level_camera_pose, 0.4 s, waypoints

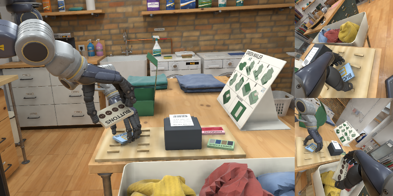R -101 200 606, 16 97 16, 73 -23 64, 77, tips 15 1 125, 21 96 125, 4 91 125, -12 88 121, -28 90 109. L -110 384 860, -7 100 -1, -72 -4 69, 75, tips 15 -2 124, 21 -92 125, 4 -91 126, -12 -92 121, -28 -94 108. Base. Camera 1283, -1 28 96, 100 5 0
R475550401516597516573477564077t500500500i500500500m500500500r500500500l500500500 L472596465493600499428496569075t500500500i500500500m500500500r500500500l500500500 B500500500

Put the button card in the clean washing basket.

R475550401517597516573477564063t501516500i500485501m499499500 L472599465t500501500r500501500l500501500
